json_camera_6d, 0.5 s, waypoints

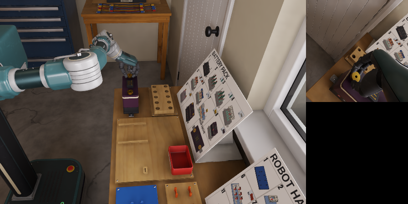R -114 -133 1130, -2 76 66, 95 -19 24, 15, tips 12 31 123, 25 59 125, 5 63 126, -10 43 56, -22 42 51. Camera 758, 2 -76 -65
{"arm": {"position": [-0.114, -0.133, 1.130], "rotation": [-0.306, -0.629, 0.715, 0.952, -0.186, 0.244], "gripper": 0.015, "thumb": [0.012, 0.031, 0.123], "index": [0.025, 0.059, 0.125], "middle": [0.005, 0.063, 0.126], "ring": [-0.010, 0.043, 0.056], "little": [-0.022, 0.042, 0.051]}}

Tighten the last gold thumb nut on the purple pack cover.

{"arm": {"position": [-0.114, -0.132, 1.128], "rotation": [-0.255, -0.635, 0.730, 0.967, -0.148, 0.209], "gripper": 0.000, "thumb": [0.023, 0.057, 0.113], "index": [0.021, 0.044, 0.119], "middle": [0.006, 0.047, 0.118], "ring": [-0.010, 0.044, 0.056], "little": [-0.021, 0.042, 0.051]}}
